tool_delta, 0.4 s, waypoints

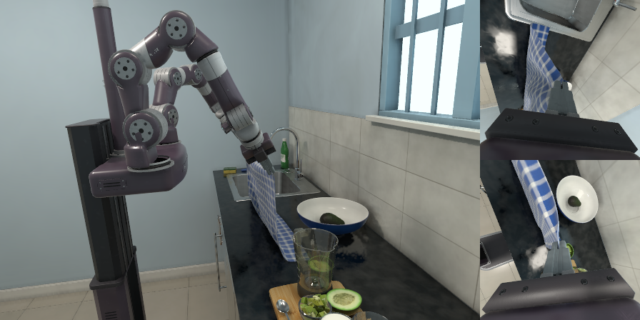R 83 262 930, 40 82 41, 91 -41 -5, 2. L -4 263 1556, 57 80 -20, 81 -51 29, 2. Camera 1513, -1 24 97, 100 6 0

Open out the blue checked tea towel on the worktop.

R488463510506498499498 L510461508502500500498
